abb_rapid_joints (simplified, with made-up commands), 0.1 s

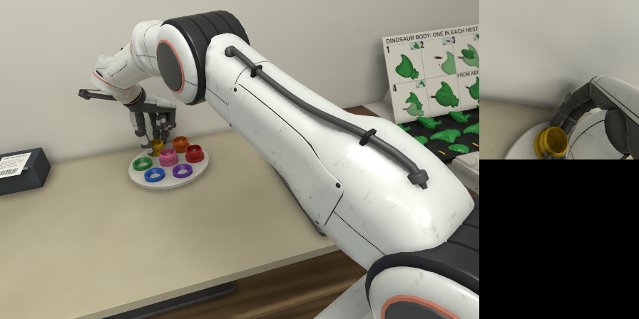R joints -3 65 46 -54 60 57, 896 -44 47, 0 0 -100, 64 -77 0, 44, tips 21 32 177, 34 98 178, 9 97 178, -15 61 80, -31 60 72. Torso joints 494. Base. Camera 42 215 521, 70 -47 -55, -59 -81 -6
MoveAbsJ [-3.4,64.6,46.4,-54.3,60.3,57.0], v10, fine, tool0;
g_MoveTo 43.8;
Set_thumb [21.1,32.3,176.6];
Set_index [34.0,97.6,178.0];
Set_middle [8.8,97.2,177.8];
Set_ring [-14.8,60.9,79.6];
Set_little [-31.4,59.7,71.9];
Set_torso [493.5];
Set_base [0.0,0.0,0.0];

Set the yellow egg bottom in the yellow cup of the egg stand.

MoveAbsJ [-3.5,64.5,46.3,-54.2,60.5,56.8], v10, fine, tool0;
g_MoveTo 47.0;
Set_thumb [21.1,30.2,176.6];
Set_index [34.0,99.2,177.8];
Set_middle [8.8,99.2,177.8];
Set_ring [-14.3,60.6,79.3];
Set_little [-30.7,59.7,71.7];
